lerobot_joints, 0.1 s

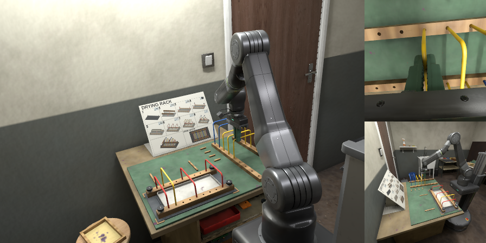R joints 13 43 80 0 57 77, 563 -185 129, 0 0 -100, 100 0 0, 5. Torso joints 459. Base. Camera -362 469 690, 86 -35 -37, -41 -91 -10
{"j1.pos": 13.2, "j2.pos": 42.6, "j3.pos": 80.0, "j4.pos": -0.2, "j5.pos": 57.5, "j6.pos": 77.2, "grip.pos": 4, "t1.pos": 458.7, "forward.pos": 0.0, "left.pos": 0.0, "turn_left.pos": 0.0}

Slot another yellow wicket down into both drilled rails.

{"j1.pos": 13.1, "j2.pos": 39.3, "j3.pos": 78.4, "j4.pos": -0.1, "j5.pos": 62.3, "j6.pos": 76.9, "grip.pos": 0, "t1.pos": 458.9, "forward.pos": 0.1, "left.pos": 0.0, "turn_left.pos": 0.0}
